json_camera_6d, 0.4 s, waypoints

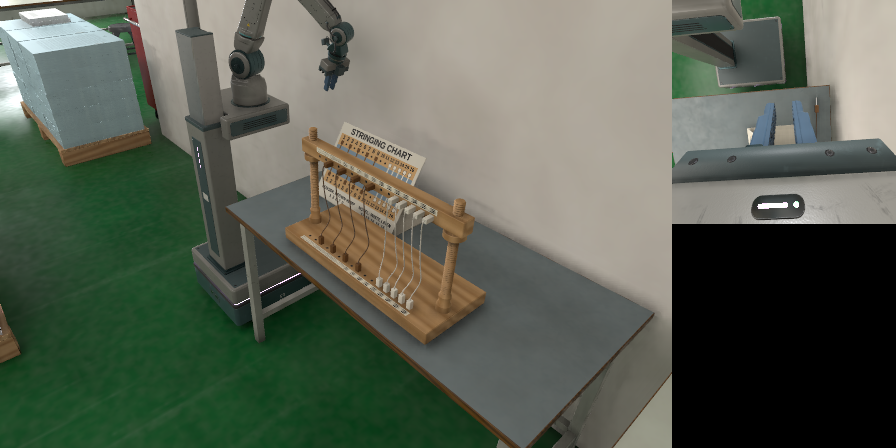R -26 -539 1915, -21 64 74, 77 -35 53, 19. Base. Camera 977, 0 -83 -55
{"arm": {"position": [-0.026, -0.539, 1.915], "rotation": [-0.597, -0.686, 0.417, 0.774, -0.353, 0.526], "gripper": 0.019}, "base": [0.000, 0.000, 0.000]}

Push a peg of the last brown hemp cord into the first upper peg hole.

{"arm": {"position": [-0.021, -0.535, 1.921], "rotation": [-0.597, -0.686, 0.417, 0.774, -0.353, 0.526], "gripper": 0.024}, "base": [0.000, 0.000, 0.001]}
